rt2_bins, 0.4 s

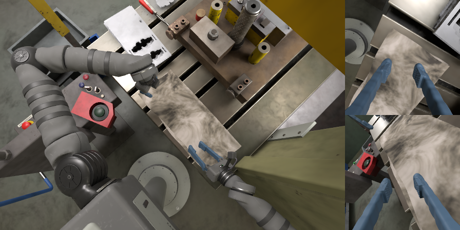R 353 56 72, 2 84 -54, 82 -32 -48, 44. L 382 378 97, 6 2 -100, 94 34 6, 44. Camera 259 110 947, 13 14 -98, 74 -68 0

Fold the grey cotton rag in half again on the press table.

0 135 162 128 158 167 94 165 160 89 128 119 123 191 165
